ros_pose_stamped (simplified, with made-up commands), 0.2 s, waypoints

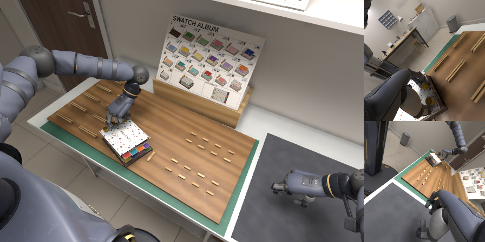R 465 -434 115, 0 0 -100, 0 100 0, 17, tips 17 24 107, 17 69 107, 6 43 74, -10 40 66, -22 39 60. L 467 237 90, -4 3 -100, 95 -32 -5, 48, tips 12 -14 124, 26 -77 126, 5 -77 126, -10 -41 64, -21 -39 58. Base. Camera 92 -241 748, 58 29 -76, 48 -87 3
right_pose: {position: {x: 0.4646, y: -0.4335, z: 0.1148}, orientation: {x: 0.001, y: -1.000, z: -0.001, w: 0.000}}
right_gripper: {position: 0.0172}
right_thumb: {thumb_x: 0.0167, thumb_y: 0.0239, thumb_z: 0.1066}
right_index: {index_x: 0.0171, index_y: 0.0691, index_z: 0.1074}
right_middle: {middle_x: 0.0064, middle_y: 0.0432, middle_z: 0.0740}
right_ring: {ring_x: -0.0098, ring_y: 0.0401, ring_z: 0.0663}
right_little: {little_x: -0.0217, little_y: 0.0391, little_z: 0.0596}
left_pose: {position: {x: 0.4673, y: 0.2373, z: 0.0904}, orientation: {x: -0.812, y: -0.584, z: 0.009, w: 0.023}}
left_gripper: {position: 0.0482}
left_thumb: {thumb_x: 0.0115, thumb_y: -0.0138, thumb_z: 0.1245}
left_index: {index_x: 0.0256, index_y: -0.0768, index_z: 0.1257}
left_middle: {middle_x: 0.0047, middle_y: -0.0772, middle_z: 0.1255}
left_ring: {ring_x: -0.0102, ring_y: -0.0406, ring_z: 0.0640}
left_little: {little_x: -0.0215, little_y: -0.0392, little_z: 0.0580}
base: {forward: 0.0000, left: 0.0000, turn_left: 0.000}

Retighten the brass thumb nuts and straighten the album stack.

right_pose: {position: {x: 0.4647, y: -0.4335, z: 0.1147}, orientation: {x: 0.002, y: -1.000, z: 0.002, w: 0.001}}
right_gripper: {position: 0.0174}
right_thumb: {thumb_x: 0.0166, thumb_y: 0.0233, thumb_z: 0.1066}
right_index: {index_x: 0.0167, index_y: 0.0701, index_z: 0.1084}
right_middle: {middle_x: 0.0064, middle_y: 0.0440, middle_z: 0.0725}
right_ring: {ring_x: -0.0098, ring_y: 0.0402, ring_z: 0.0655}
right_little: {little_x: -0.0211, little_y: 0.0392, little_z: 0.0588}
left_pose: {position: {x: 0.4685, y: 0.2376, z: 0.0908}, orientation: {x: -0.808, y: -0.589, z: 0.008, w: 0.020}}
left_gripper: {position: 0.0302}
left_thumb: {thumb_x: 0.0151, thumb_y: -0.0220, thumb_z: 0.1234}
left_index: {index_x: 0.0231, index_y: -0.0711, index_z: 0.1246}
left_middle: {middle_x: 0.0059, middle_y: -0.0732, middle_z: 0.1244}
left_ring: {ring_x: -0.0102, ring_y: -0.0406, ring_z: 0.0641}
left_little: {little_x: -0.0205, little_y: -0.0392, little_z: 0.0568}
base: {forward: -0.0001, left: 0.0000, turn_left: 0.001}
